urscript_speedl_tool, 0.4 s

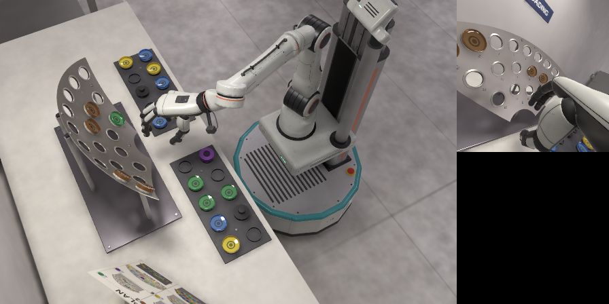R -213 1246 859, -38 92 -10, -91 -35 24, 64, tips 21 24 176, 33 109 178, 9 109 178, -14 57 94, -30 55 85. Base. Camera 2254, 0 84 54, 100 0 0

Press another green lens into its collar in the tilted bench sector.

speedl(in_tool([0.103, -0.208, 0.033, 0.52, -0.25, -0.15]), a=5)
rq_move(135)
set_thumb([0.000, 0.000, 0.000])
set_index([0.000, 0.000, 0.000])
set_middle([0.000, 0.000, 0.000])
set_ring([0.000, 0.000, 0.000])
set_little([0.000, 0.000, 0.000])
set_base([0.000, 0.000, 0.000])
